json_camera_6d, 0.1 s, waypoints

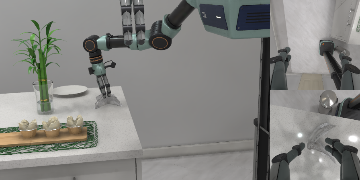R -143 12 1730, 20 93 30, 33 22 -92, 53, tips 0 -35 146, 12 35 147, -12 35 147. L -10 -113 735, 4 97 25, -12 -24 96, 126, tips 0 75 145, 12 -74 147, -12 -74 147. Camera 1415, -4 -97 -25
{"right": {"position": [-0.143, 0.012, 1.730], "rotation": [0.921, -0.283, 0.267, 0.334, 0.223, -0.916], "gripper": 0.053, "thumb": [0.000, -0.035, 0.146], "index": [0.012, 0.035, 0.147], "middle": [-0.012, 0.035, 0.147]}, "left": {"position": [-0.010, -0.113, 0.735], "rotation": [-0.992, 0.068, -0.103, -0.116, -0.245, 0.963], "gripper": 0.126, "thumb": [0.000, 0.075, 0.145], "index": [0.012, -0.074, 0.147], "middle": [-0.012, -0.074, 0.147]}}

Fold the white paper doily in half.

{"right": {"position": [-0.137, 0.032, 1.734], "rotation": [0.922, -0.281, 0.266, 0.333, 0.226, -0.915], "gripper": 0.049, "thumb": [0.000, -0.034, 0.146], "index": [0.012, 0.033, 0.147], "middle": [-0.012, 0.033, 0.147]}, "left": {"position": [-0.009, -0.113, 0.735], "rotation": [-0.992, 0.067, -0.103, -0.117, -0.245, 0.962], "gripper": 0.126, "thumb": [0.000, 0.075, 0.145], "index": [0.012, -0.074, 0.147], "middle": [-0.012, -0.074, 0.147]}}
